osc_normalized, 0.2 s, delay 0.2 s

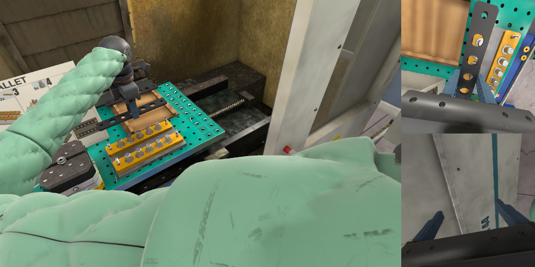R 239 -275 725, 81 8 -58, -57 -10 -81, 110. L 800 284 1077, 1 0 -100, -100 -8 -1, 36. Base. Camera 135 370 1568, 64 -32 -70, -49 -87 -4

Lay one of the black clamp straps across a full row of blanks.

[0.004, -0.001, -0.002, 0.000, 0.000, 0.000, -1.00, -0.011, 0.002, -0.087, 0.000, 0.000, 0.000, 1.00, 0.000, 0.000, 0.000]
